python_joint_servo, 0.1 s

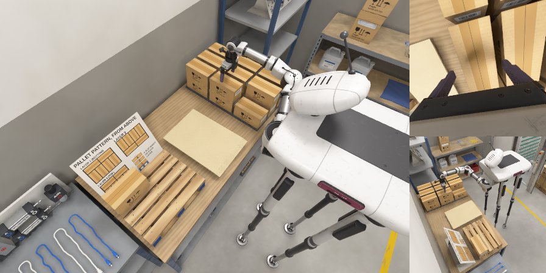R joints 78 107 -83 82 -75 94 9, 720 -324 1119, 8 -1 -100, -4 -100 0, 107. Torso joints 686. Base. Camera 157 653 2081, 34 -45 -83, -80 -61 0
arm.servo_j([1.361, 1.872, -1.453, 1.433, -1.303, 1.641, 0.153])
arm.gripper.move(0.107)
torso.move(0.686)
base.move(0.000, 0.000, 0.000)

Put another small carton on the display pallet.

arm.servo_j([1.365, 1.842, -1.479, 1.460, -1.328, 1.607, 0.166])
